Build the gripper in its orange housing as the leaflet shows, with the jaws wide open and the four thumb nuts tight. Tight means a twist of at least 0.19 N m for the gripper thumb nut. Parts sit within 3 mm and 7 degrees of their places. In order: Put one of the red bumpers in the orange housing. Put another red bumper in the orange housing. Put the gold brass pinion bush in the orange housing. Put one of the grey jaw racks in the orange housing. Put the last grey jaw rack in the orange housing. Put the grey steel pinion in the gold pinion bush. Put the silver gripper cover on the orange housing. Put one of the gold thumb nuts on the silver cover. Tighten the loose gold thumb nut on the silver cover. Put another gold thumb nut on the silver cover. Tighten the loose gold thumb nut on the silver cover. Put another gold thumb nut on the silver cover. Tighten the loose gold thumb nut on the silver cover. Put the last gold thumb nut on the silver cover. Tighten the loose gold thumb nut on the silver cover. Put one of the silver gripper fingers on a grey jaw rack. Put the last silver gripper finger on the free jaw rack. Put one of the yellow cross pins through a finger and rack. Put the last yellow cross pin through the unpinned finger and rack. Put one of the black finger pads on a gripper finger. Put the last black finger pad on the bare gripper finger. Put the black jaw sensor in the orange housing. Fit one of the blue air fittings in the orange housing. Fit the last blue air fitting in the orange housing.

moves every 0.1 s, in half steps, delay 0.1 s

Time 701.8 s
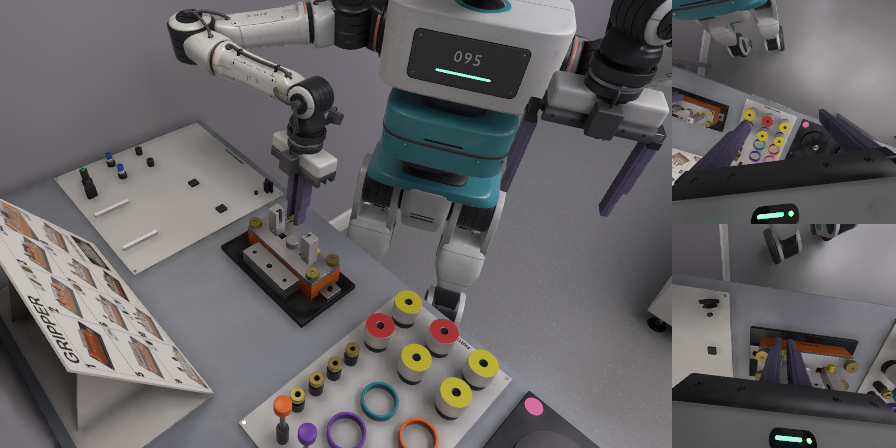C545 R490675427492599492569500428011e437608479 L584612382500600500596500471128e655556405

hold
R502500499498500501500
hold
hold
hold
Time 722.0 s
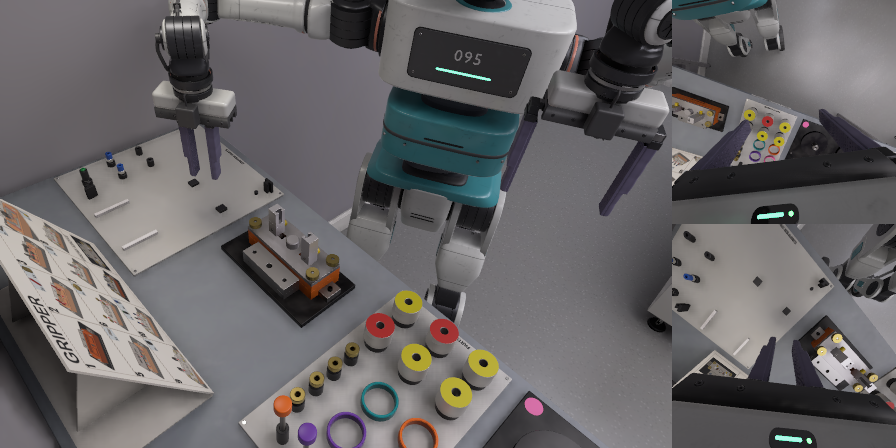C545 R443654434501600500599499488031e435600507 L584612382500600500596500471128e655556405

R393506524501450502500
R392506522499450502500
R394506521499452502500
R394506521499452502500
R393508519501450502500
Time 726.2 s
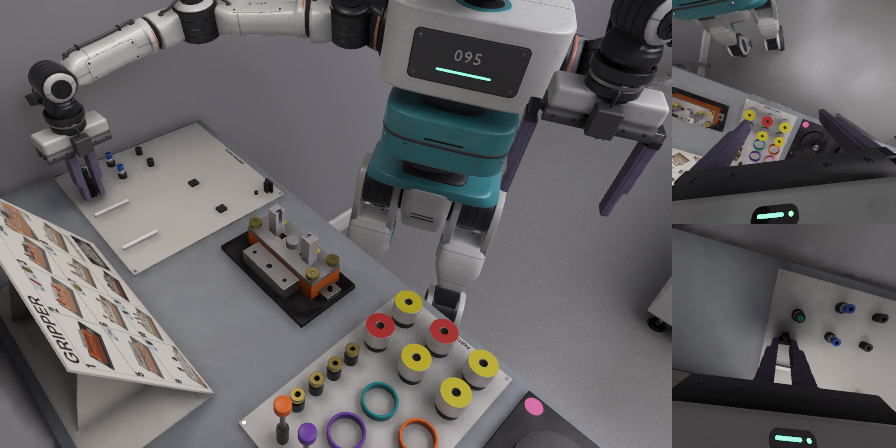C545 R380686447500600500565500576020e435606498 L584612382500600500596500471128e655556405

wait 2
R512480497
R527460491
R558458483
R586468473499502498500
R600474470499504498500
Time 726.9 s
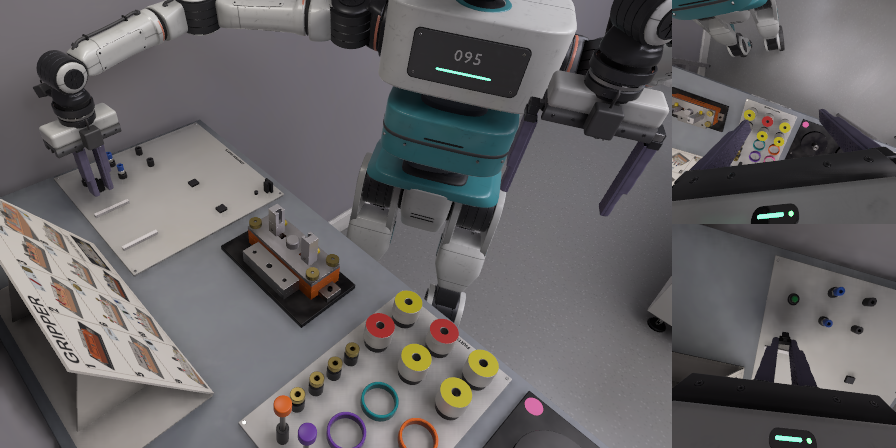C545 R389679444499600500565501576020e435604503 L584612382500600500596500471128e655556405

R604474469
R602474469499502498500
R601474467499504496500
R601474467
R603474467
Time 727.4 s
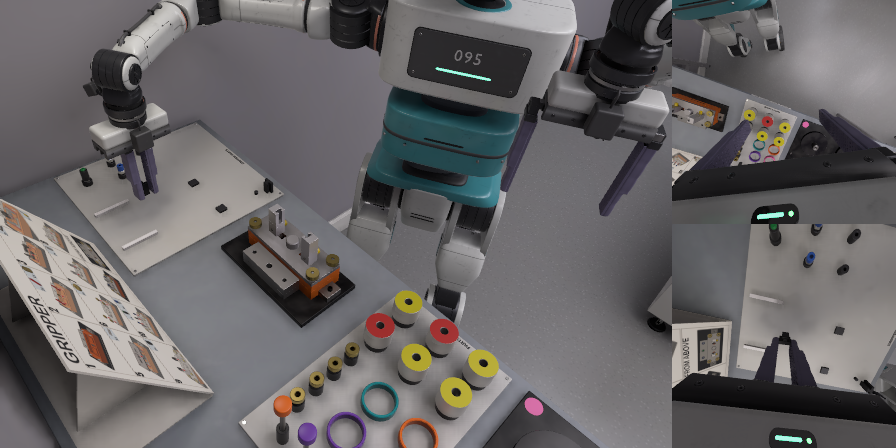C545 R416672436499600499567501574020e435602509 L584612382500600500596500471128e655556405

R603474467501502498500
R601472467501504498500
R601474467499504498500e495498464
R602474469e497498457
R602474469499502498500e497496449
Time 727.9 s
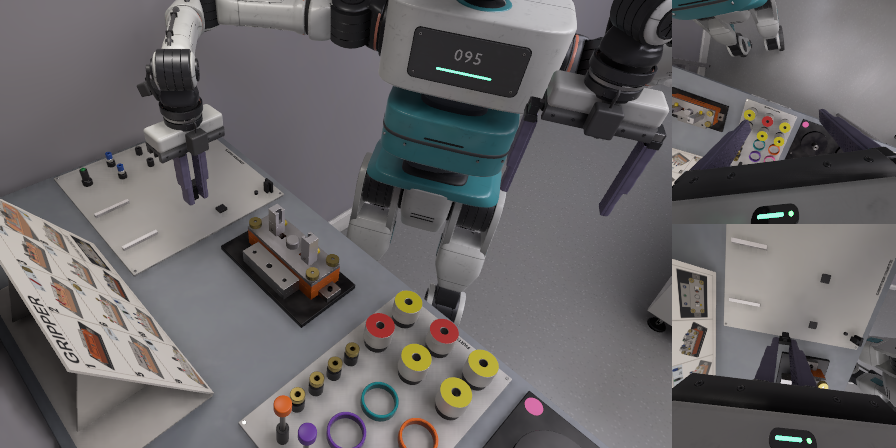C545 R444664427500600499569501572020e435602503 L584612382500600500596500471128e655556405

R601474467e501500440
R599472468501504498500
R600474470
R600474470499502498500
R596476471499502498500
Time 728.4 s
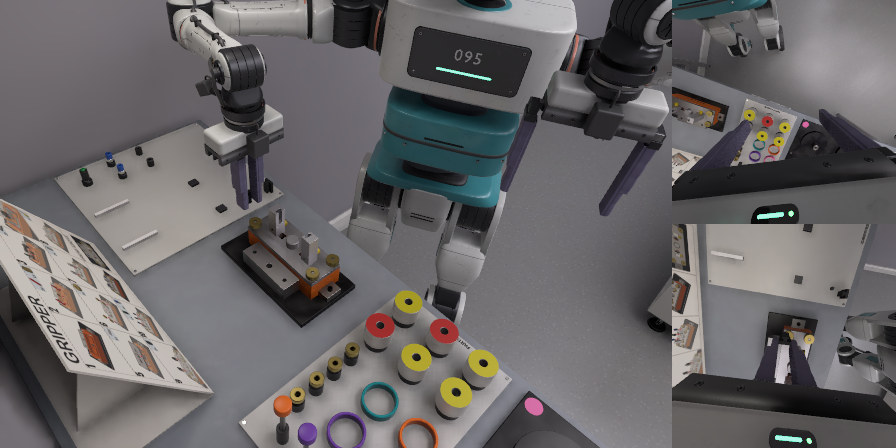C545 R471657418500600499571500571020e435602486 L584612382500600500596500471128e655556405

R573490477
R546504486
R525508492499502498500
R515506494
hold
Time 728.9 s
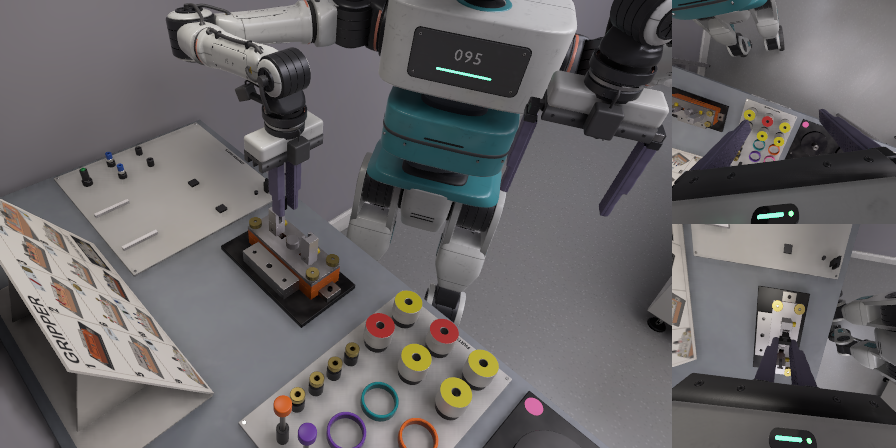C545 R486656413501600499572500569020e439603471 L584612382500600500596500471128e655556405

R504502499
hold
hold
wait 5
R495502503501500502500
R489502507
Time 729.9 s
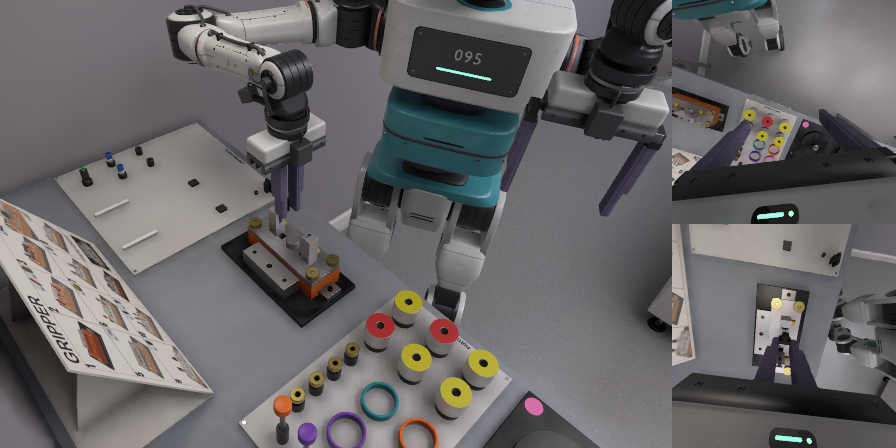C545 R487656413501600499572500569020e439603471 L584612382500600500596500471128e655556405

R491504506
R497506503502502499500
R500508500
R502506499e501494498
R500506500
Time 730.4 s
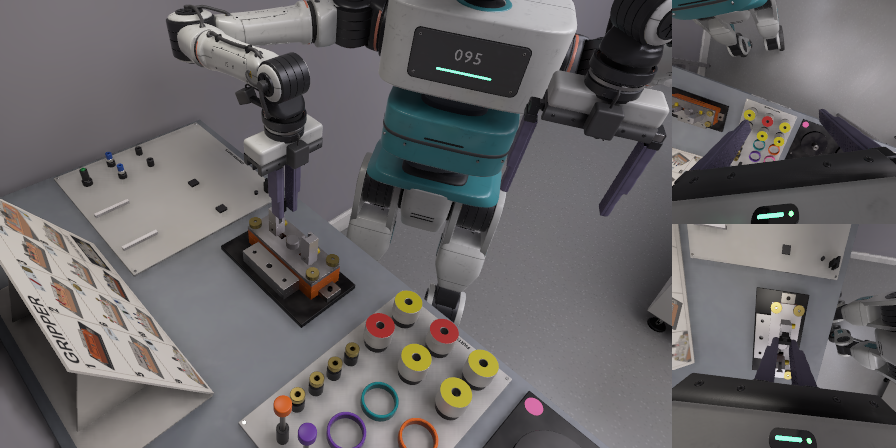C545 R485657414501600500573499569020e439603472 L584612382500600500596500471128e655556405

R500508500
hold
hold
hold
R500500500
R500492500
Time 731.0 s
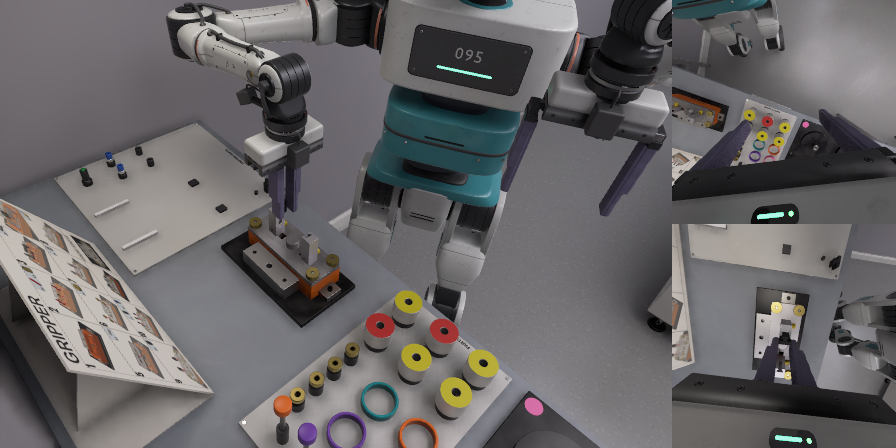C545 R485657414500600500573500569020e439603472 L584612382500600500596500471128e655555405

R503490497498498501500
R507492496498498501500
R507496496
R505498497499500498500
R501500498
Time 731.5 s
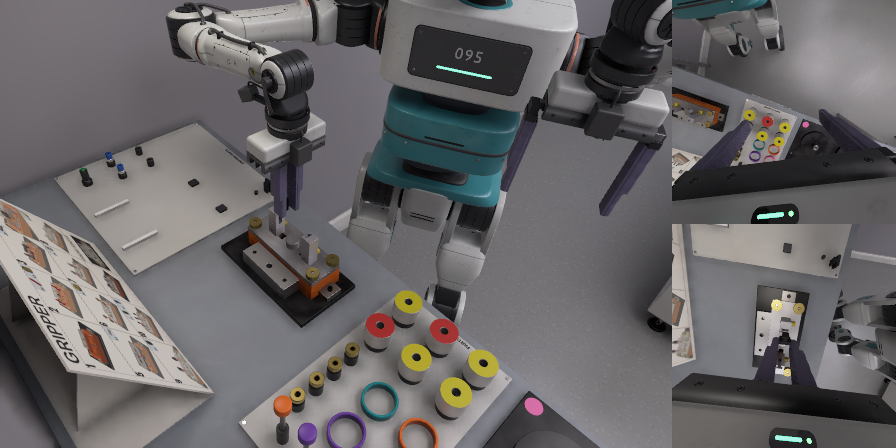C545 R487656414500600499572500569020e439602471 L584612382500600500596500471128e655555405

hold
hold
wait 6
R497502503
R491504506501502502500
R493504506
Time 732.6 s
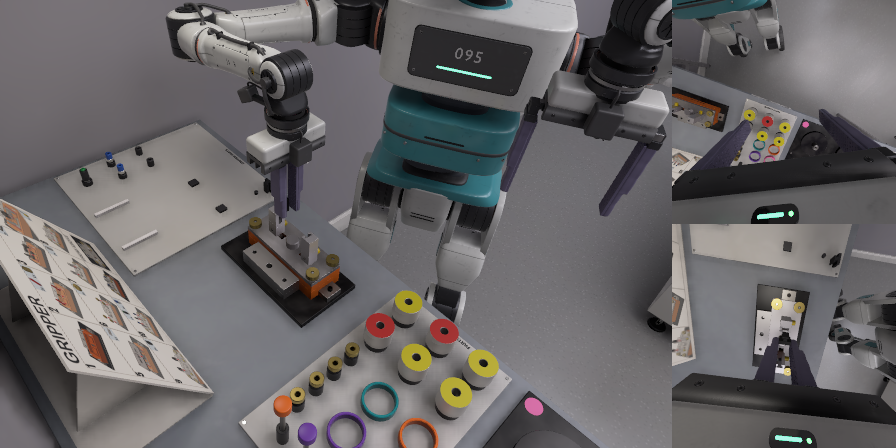C545 R486656413501600499572500569020e439602471 L584612382500600500596500471128e655555405

R497506503
R500508500
R500506500
R500506500
R500508500
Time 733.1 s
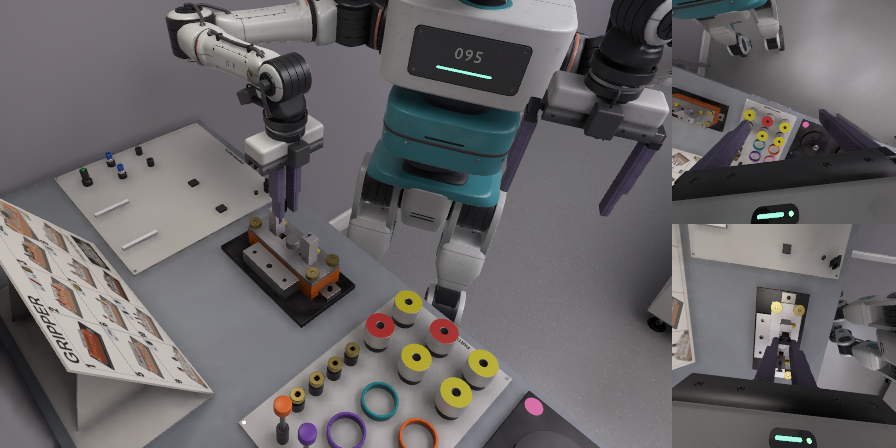C545 R486657414500600499573500569020e438603472 L584612382500600500596500471128e655555405

hold
hold
hold
R500508500
R498520501
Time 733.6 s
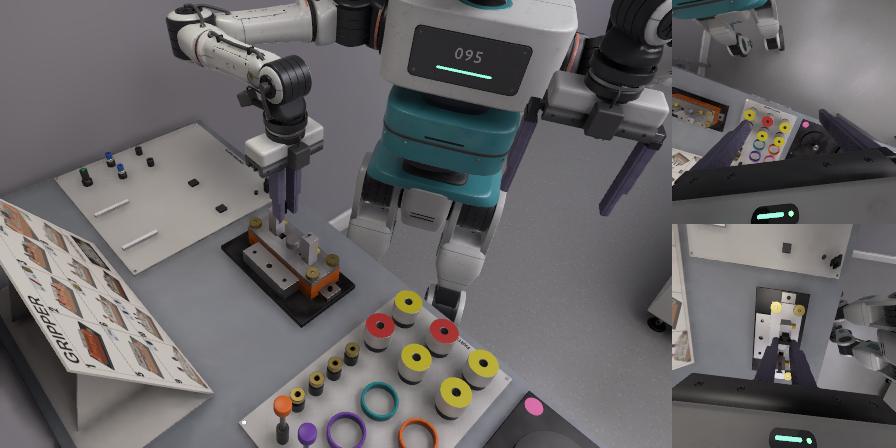C545 R486659414500600499573500569020e438603472 L584612382500600500596500471128e655555405

R498526501
R500526500
R500520500
R500512500
hold
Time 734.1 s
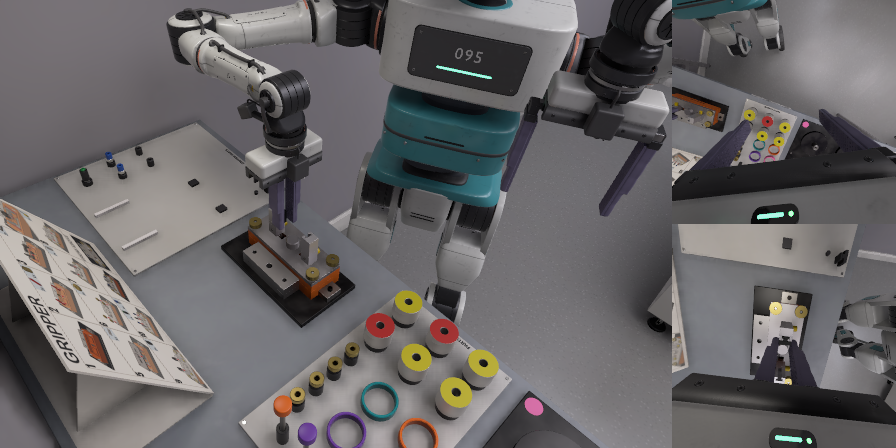C545 R485665414500600499573500569020e438605473 L584612382500600500596500471128e655555405

R500502500
hold
hold
R500500500500502500510
R500500500500502500508
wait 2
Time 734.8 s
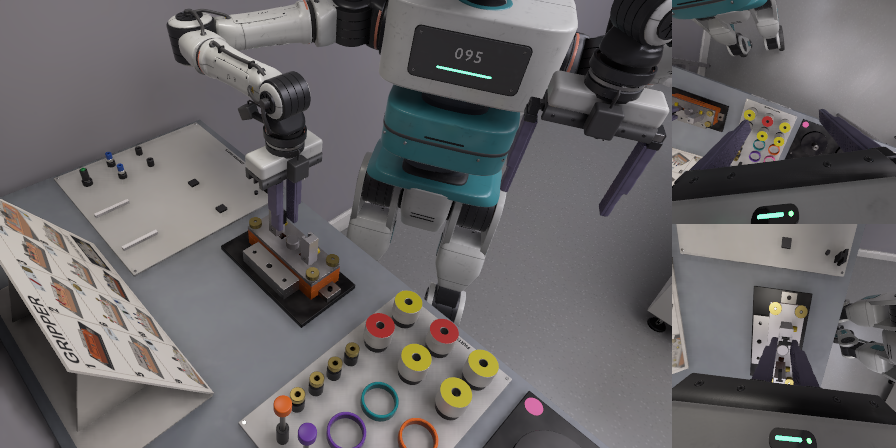C545 R485665414500600499573500568030e438606473 L584612382500600500596500471128e655555405

hold
hold
hold
hold
R500480500
R500458500
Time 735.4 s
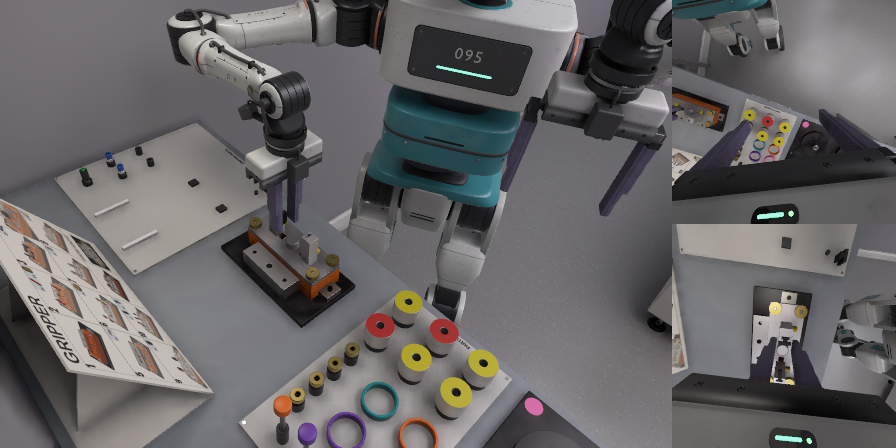C545 R485665414500600499573500568028e438606473 L584612382500600500596500471128e655555405

R500446500
R500448500
R500468500
R500490500
hold
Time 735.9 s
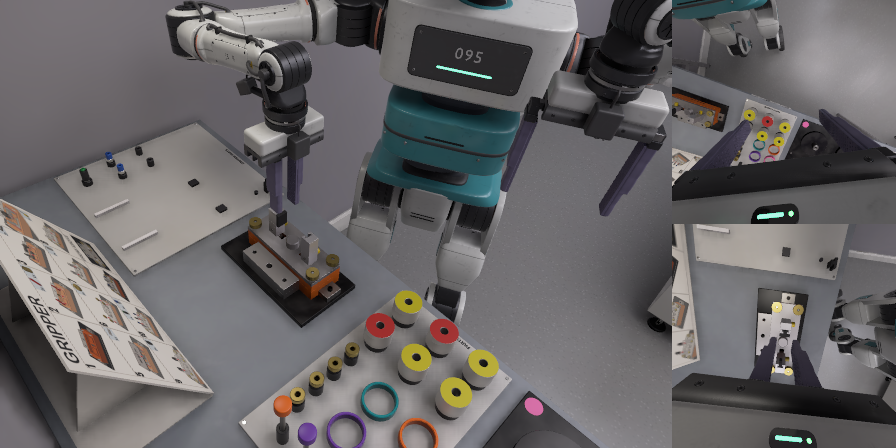C545 R485653414500600499573501568028e439602472 L584612382500600500596500471128e655555405

hold
B496500500
B484500500
B469500500
B462500500
B467500500
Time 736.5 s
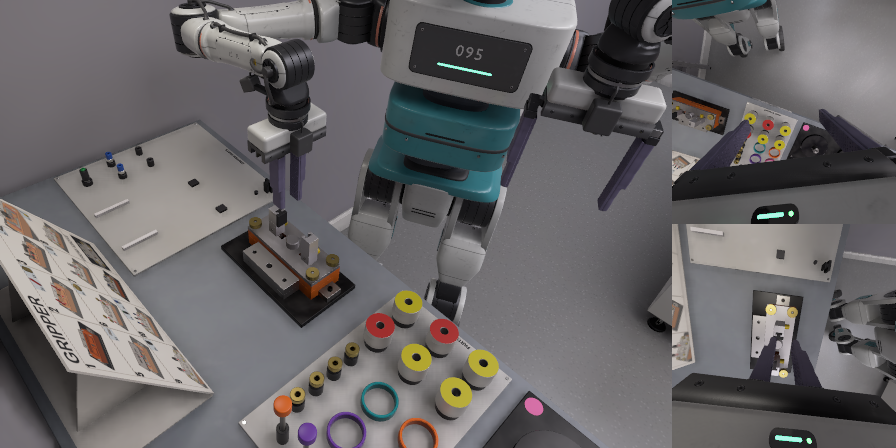C545 R487654420500600500573500568028e441602478 L586612388500600501596500471128e657555411

B482500500
hold
hold
hold
hold
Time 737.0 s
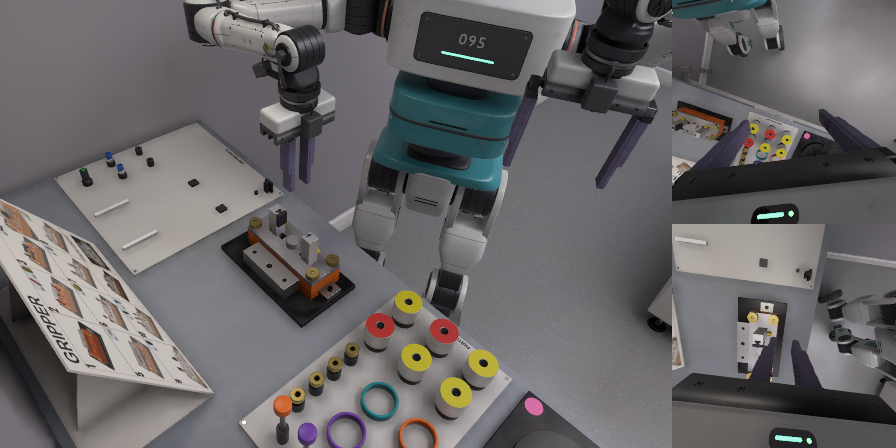C545 R490654429500600499573500568028e443602486 L589612397500600500596500471128e660555420

hold
hold
R492510517500520500503
R484520535500540500500
R479526547500554500500
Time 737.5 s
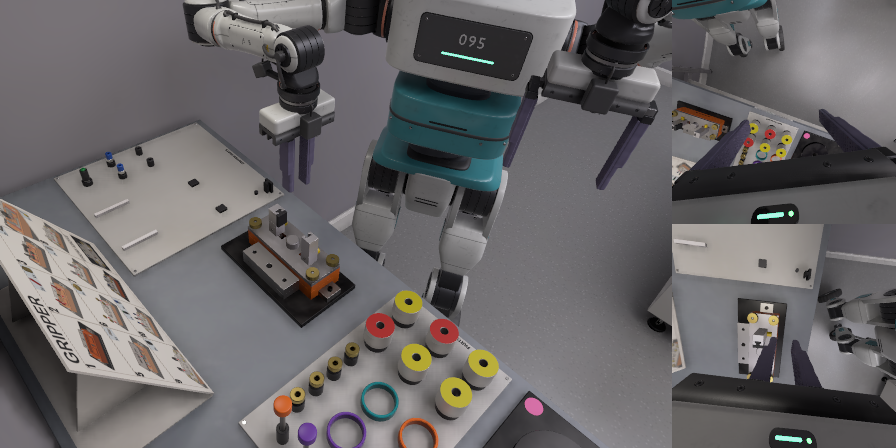C545 R489654430500600499577500564028e443602488 L589612397500600500596500471128e660555420

R478530551500560500500
R477532554500564500500
R477532554502564499500
R477532554502564499500
R477532554502564499500
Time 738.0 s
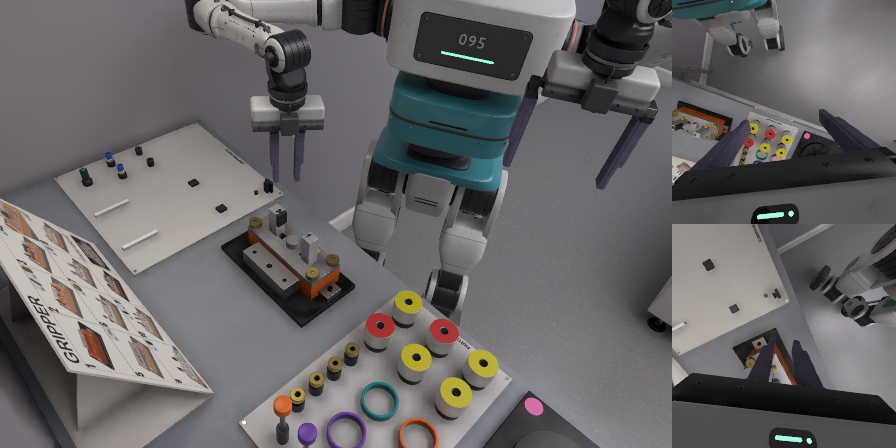C545 R483662444500600499599501513031e439603505 L589612397500600500596500471128e660555420

R477532554500564500500
R477532554500564500500
R477532554500562500500
R478530551500560500500
R483530539501546498500
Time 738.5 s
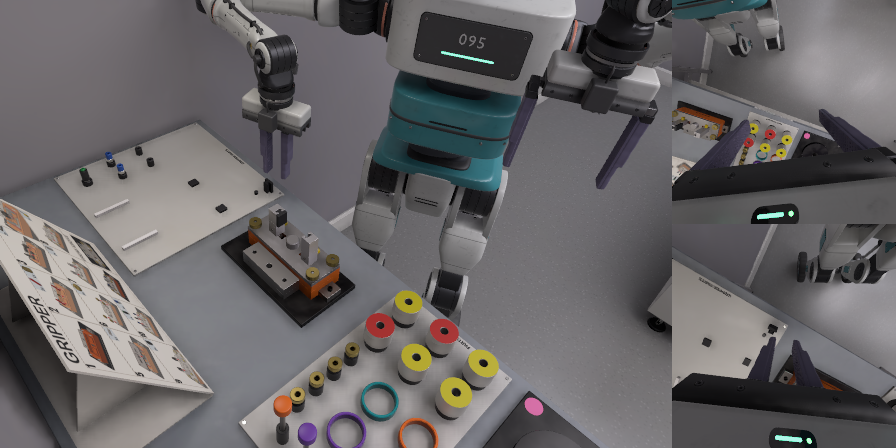C545 R477671459499600500589500454031e440601524 L589612397500600500596500471128e660555420

R490528523499526498500
R494520510500514500500
R497512505500508500500
R499506502
R499504502
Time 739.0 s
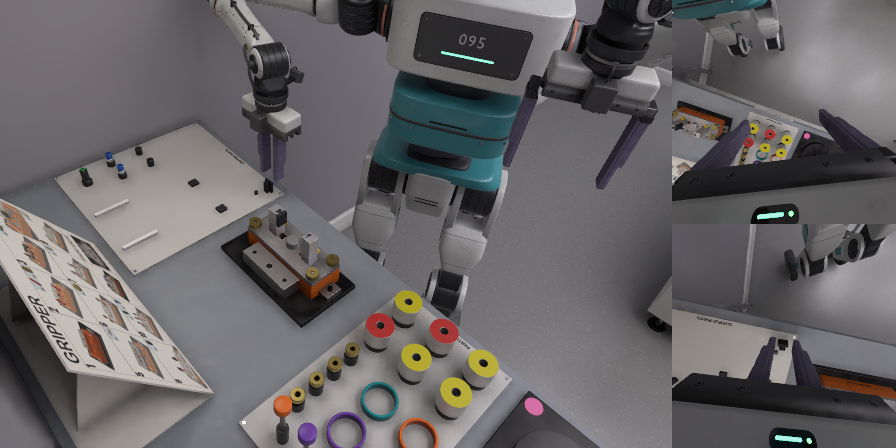C545 R474678465500600500574500433031e441599532 L589612397500600500596500471128e660555420

hold
hold
hold
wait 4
R502522499501498502500
R502542499502494501500
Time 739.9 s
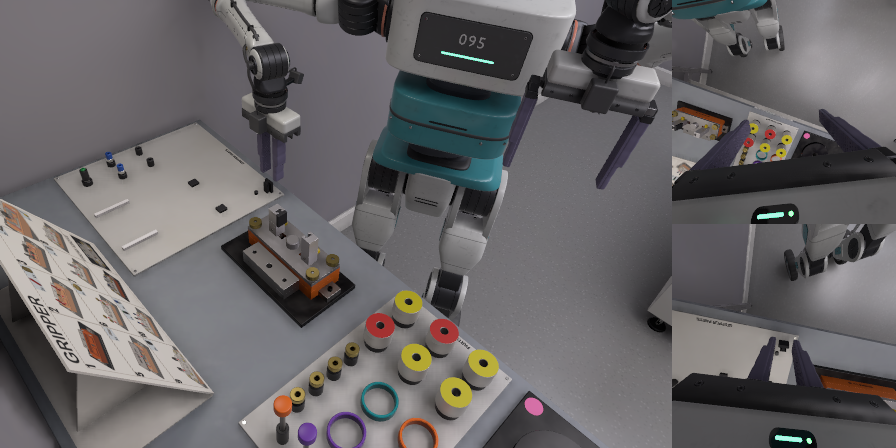C545 R474678465500600499574500433031e442599532 L589612397500600500596500471128e660555420

R500538500
R498524501
R501512502
hold
hold
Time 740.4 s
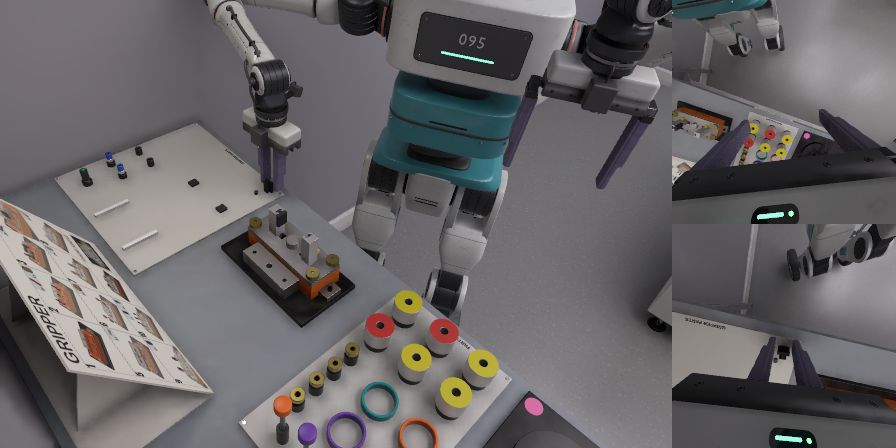C545 R474686465500600501576501435031e441601530 L589612397500600500596500471128e660555420

R500500500500500500469
hold
hold
hold
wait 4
R499470498
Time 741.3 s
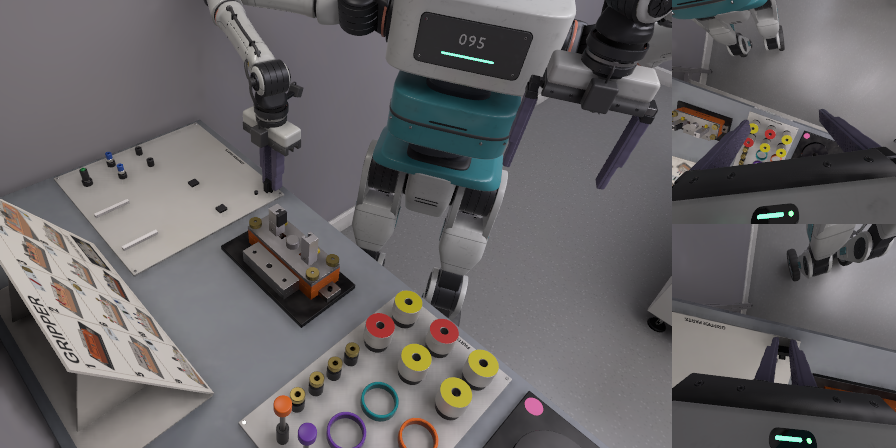C545 R474686465500600501576501435020e441601530 L589612397500600500596500471128e660555420

R499438498
R500414500
R502400499
R505398488500496500500
R509408473500490500500
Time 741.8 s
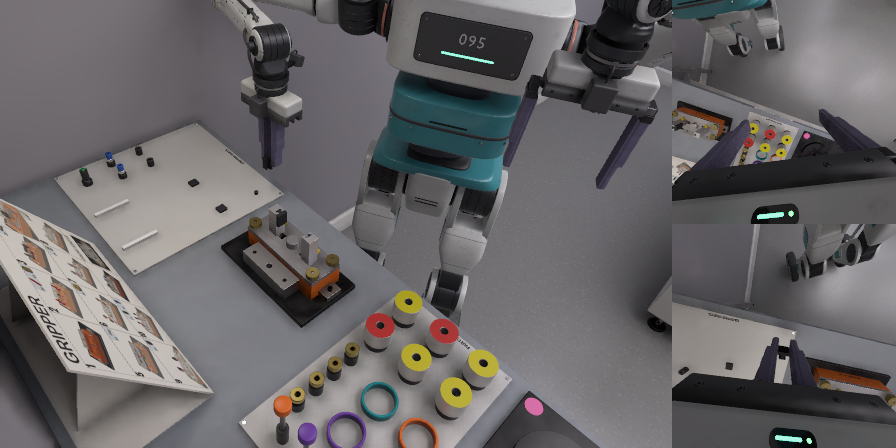C545 R474666465499600500576500435020e441598532 L589612397500600500596500471128e660555420

R517438448502466499500
R526468427502442499500e486512392
R533488411502432499500e493510380
R534498402500430500500e504508379
R536500400498430501500e514512387
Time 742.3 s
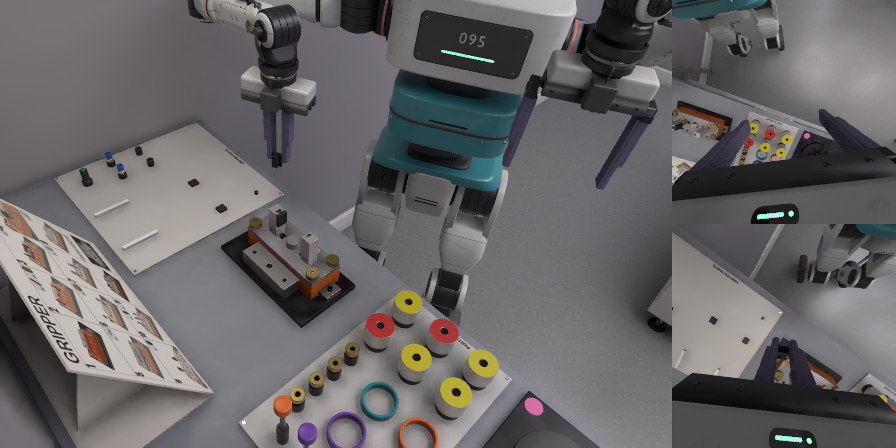C545 R481654447500600501596500474020e439601510 L589612397500600500596500471128e660555420

R535500398496430501500e520510396
R536502400496430501500
R536500400498430501500
R535498398498430499500
R533502403498434499500
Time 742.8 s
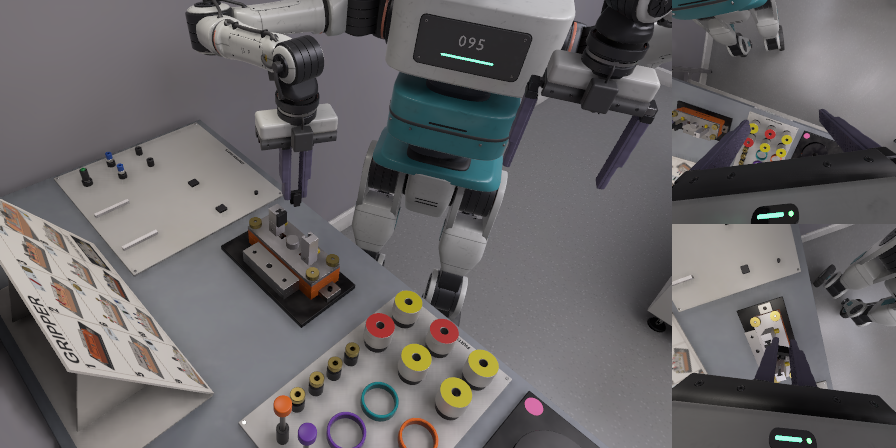C545 R490654419500600501592500539020e445603480 L589612397500600500596500471128e659556420

R524508426496448501500
R517512452496466501500
R509510471496480499500
R506506484498490499500
R502504491500496500500
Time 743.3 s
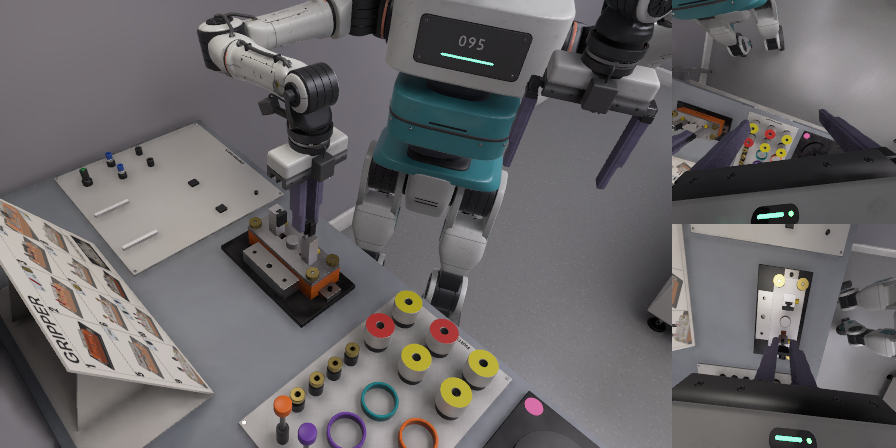C545 R495656404500600499572501570020e454604466 L589612397500600500596500471128e659556420

R501502496500498500500
hold
hold
hold
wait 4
R493500506500498500500
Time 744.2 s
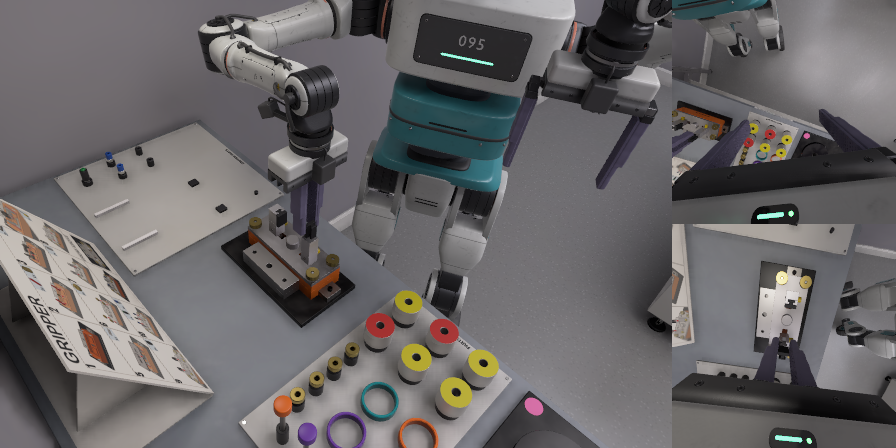C545 R496656403500600499571501570020e454604465 L589612397500600500596500471128e660556420

R488500511501496502500
R488502511
R492504508
R495504505
R499506502
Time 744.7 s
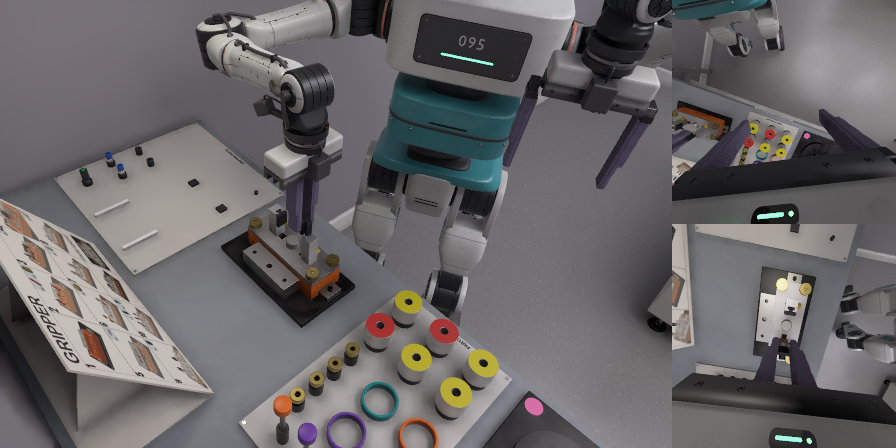C545 R493657406499600499570501572020e453604467 L589612397500600500596500471128e660556420

R500506500
R500506500
R500506500
R500506500
hold
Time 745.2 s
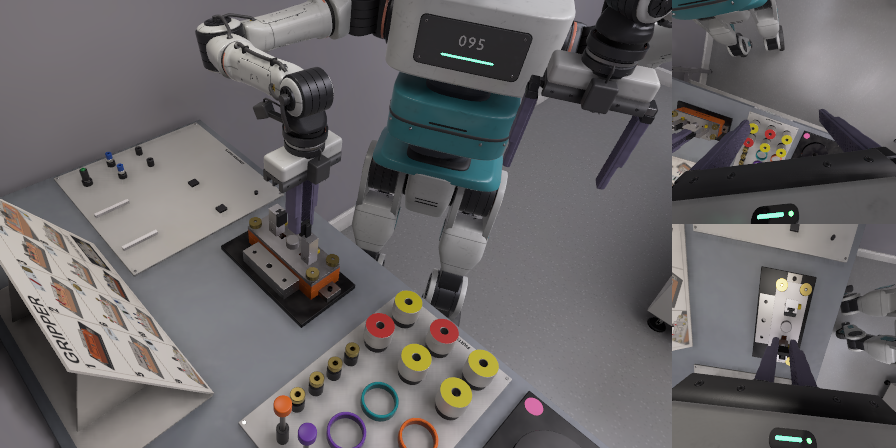C545 R493658406499600499570501572020e453605468 L589612397500600500596500471128e660556420

hold
hold
R500510500
R500520500
R500526500
R500526500
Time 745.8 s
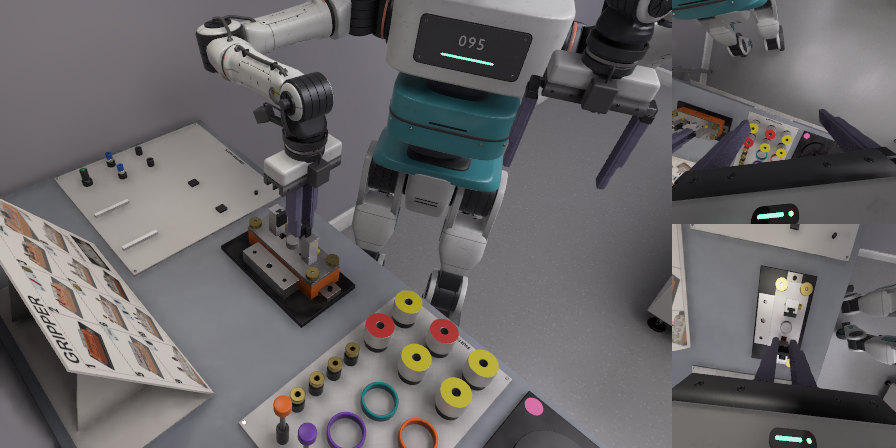C545 R493661406499600499570501572020e453606468 L589612397500600500596500471128e660556420

R500520500
R500512500
hold
R500502500
hold
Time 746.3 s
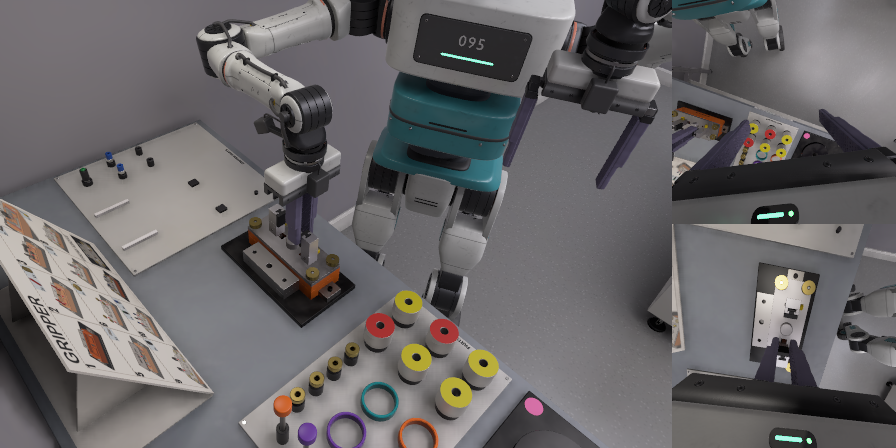C545 R493665406499600499570501572020e453608468 L589612397500600500596500471128e660556420

hold
R500500500500498500510
R500500500500498500508
R500500500500500500500
hold
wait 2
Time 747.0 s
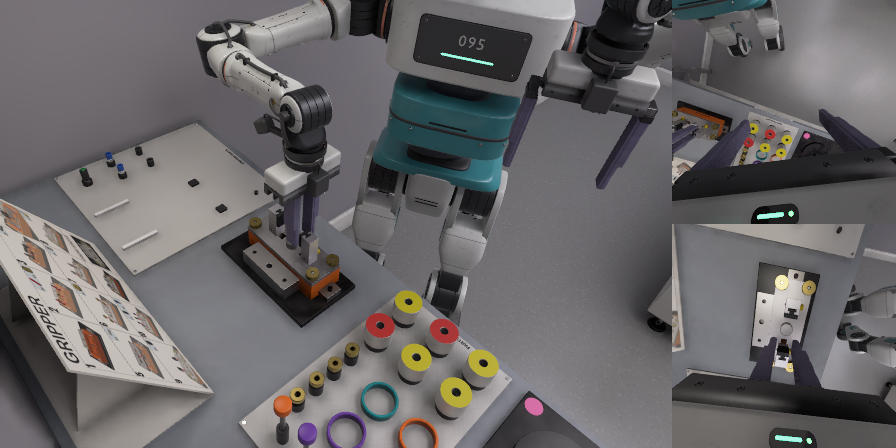C545 R493665406499600499569501572028e453608468 L589612397500600500596500471128e660556420

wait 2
R500480500e498484501
R500458500
R500446500
R500448500
R500466500
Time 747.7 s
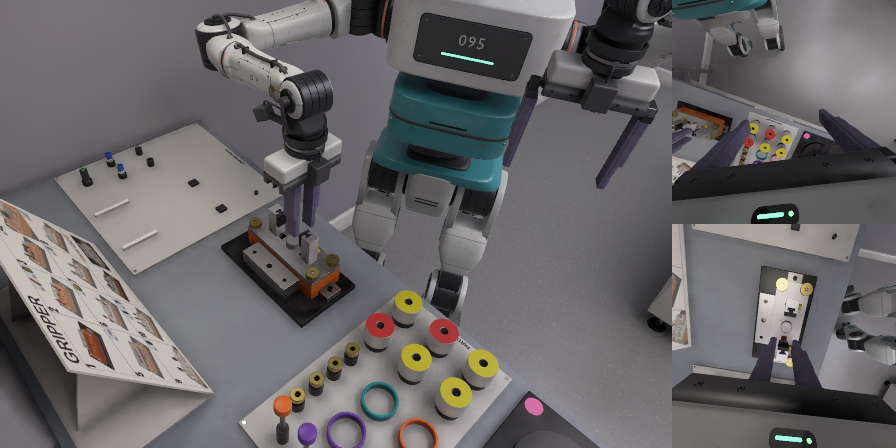C545 R493658406499600499569501572028e453604468 L589612397500600500596500471128e660555420

hold
hold
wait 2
B501500500
B508500500
B518500500
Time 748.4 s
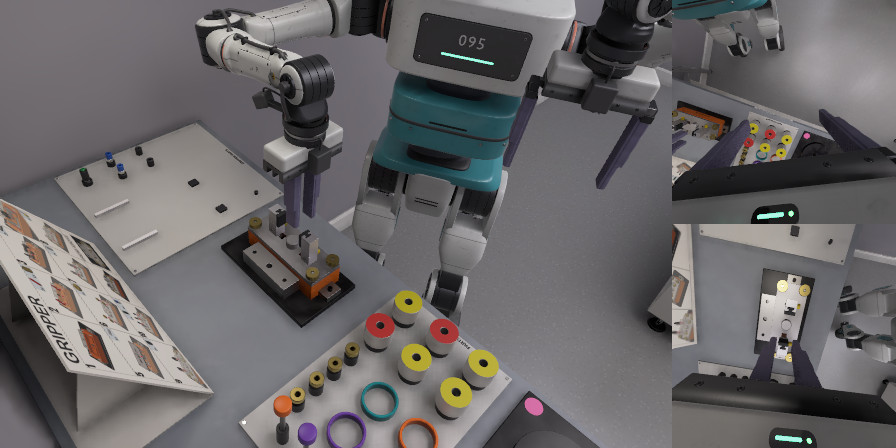C545 R493653406499600499569501572028e453603467 L589612397500600500596500471128e660555420

B523500500
B516500500
hold
hold
hold
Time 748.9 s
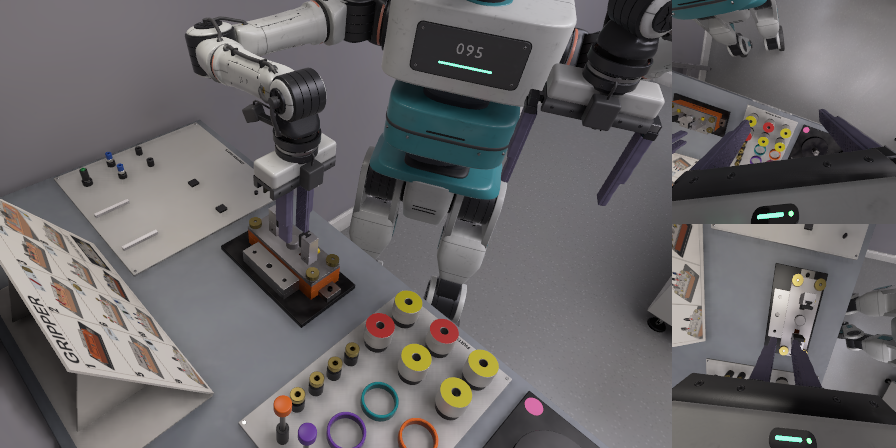C545 R491654398499600500569501572028e451603460 L586612389500600501596500471128e657556412

hold
hold
hold
R475502515500508500497
R445508527500518500500
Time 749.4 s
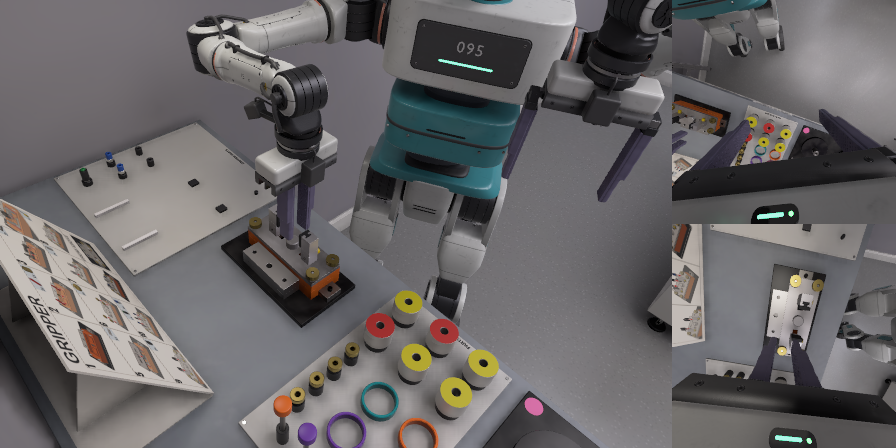C545 R491653399499600499569501572028e451603460 L587612390500600500596500471128e657555413

R421512539500526500500
R407514547500530500500
R402516550502530499500
R402514550502532499500
R402516550500532500500
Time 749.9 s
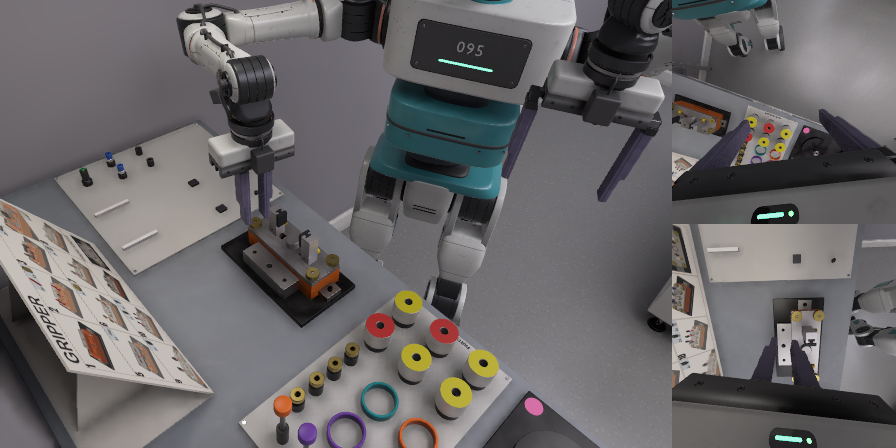C545 R470656409499600499584501554025e442604478 L587612390500600500596500471128e657556413

R402514550500532500500
R402514550501532502500
R401514549501532502500e491490560
R401516549502532499500e494490557
R401514549500532500500e497492552
